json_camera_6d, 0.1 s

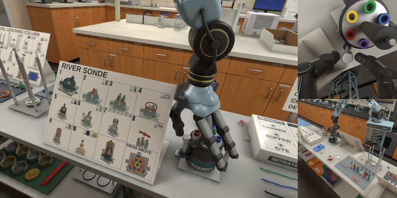R 114 108 514, -6 86 51, 64 43 -64, 30, tips 0 -27 176, 30 125 157, 0 26 178, -30 125 157. Base. Camera 480, 6 -86 -51
{"arm": {"position": [0.114, 0.108, 0.514], "rotation": [0.766, -0.294, 0.572, 0.641, 0.426, -0.639], "gripper": 0.030, "thumb": [0.000, -0.027, 0.176], "index": [0.030, 0.125, 0.157], "middle": [0.000, 0.026, 0.178], "ring": [-0.030, 0.125, 0.157]}, "base": [0.000, 0.000, 0.000]}

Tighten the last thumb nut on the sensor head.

{"arm": {"position": [0.114, 0.108, 0.514], "rotation": [0.766, -0.294, 0.572, 0.641, 0.426, -0.639], "gripper": 0.026, "thumb": [0.000, -0.024, 0.176], "index": [0.030, 0.125, 0.157], "middle": [0.000, 0.023, 0.178], "ring": [-0.030, 0.124, 0.157]}, "base": [0.000, 0.000, 0.000]}
